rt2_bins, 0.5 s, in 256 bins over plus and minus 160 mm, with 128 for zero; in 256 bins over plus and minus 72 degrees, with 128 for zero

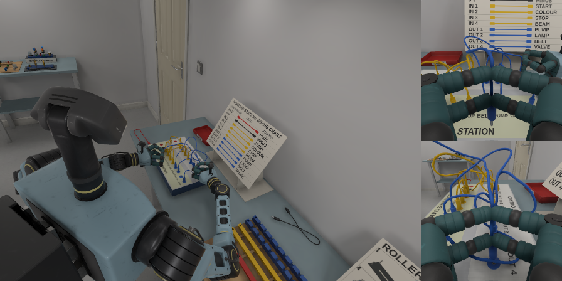R 596 32 112, 50 86 -6, 87 -50 0, 0, tips 19 -5 110, 19 6 110, -19 7 110, -19 -6 109. L 509 171 179, 86 -50 -7, -50 -87 0, 0, tips 19 5 109, 19 -6 109, -19 -6 108, -19 6 108. Base. Camera -127 -382 862, 73 37 -58, 50 -86 9

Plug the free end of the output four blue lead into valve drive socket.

0 127 125 117 128 128 128 255 128 133 122 128 121 119 128 122 120 128 135 120 128 128 128 128 128 128 255 128 128 128 128 128 128 128 128 128 128 128 128 128 128 128
